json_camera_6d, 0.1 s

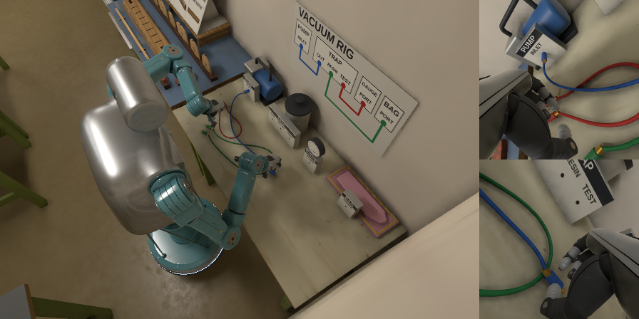R 140 53 1301, 18 60 78, 72 -62 31, 14, tips 17 26 106, 18 67 107, 6 43 74. L -107 -201 1407, -9 39 92, -61 71 -36, 14, tips 17 -26 107, 17 -68 108, 6 -43 74. Base. Camera 1179, -6 -49 -87
{"right": {"position": [0.140, 0.053, 1.301], "rotation": [-0.670, -0.510, 0.539, 0.721, -0.621, 0.308], "gripper": 0.014, "thumb": [0.017, 0.026, 0.106], "index": [0.018, 0.067, 0.107], "middle": [0.006, 0.043, 0.074]}, "left": {"position": [-0.107, -0.201, 1.407], "rotation": [0.790, 0.588, -0.172, -0.606, 0.709, -0.360], "gripper": 0.014, "thumb": [0.017, -0.026, 0.107], "index": [0.017, -0.068, 0.108], "middle": [0.006, -0.043, 0.074]}, "base": [0.000, 0.000, 0.000]}

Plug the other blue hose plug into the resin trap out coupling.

{"right": {"position": [0.142, 0.056, 1.306], "rotation": [-0.671, -0.510, 0.538, 0.720, -0.622, 0.308], "gripper": 0.014, "thumb": [0.017, 0.027, 0.106], "index": [0.017, 0.067, 0.107], "middle": [0.006, 0.044, 0.074]}, "left": {"position": [-0.107, -0.201, 1.407], "rotation": [0.790, 0.588, -0.172, -0.606, 0.709, -0.360], "gripper": 0.014, "thumb": [0.017, -0.026, 0.107], "index": [0.017, -0.067, 0.108], "middle": [0.006, -0.043, 0.074]}, "base": [0.000, 0.000, 0.000]}
